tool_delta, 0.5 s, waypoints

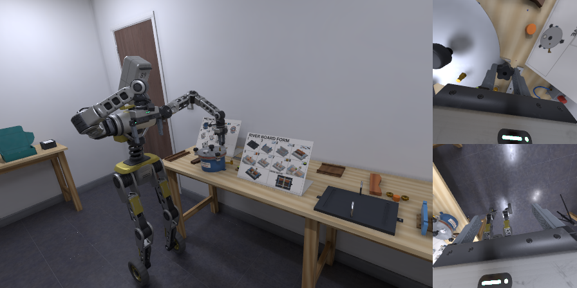R -311 262 924, 0 100 0, -64 0 -77, 110. L -5 548 1596, 0 100 0, 58 0 81, 33. Base. Camera 699, -3 33 94, 100 9 0

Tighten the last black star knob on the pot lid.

R501500500 L499500503500500609490 B500500500
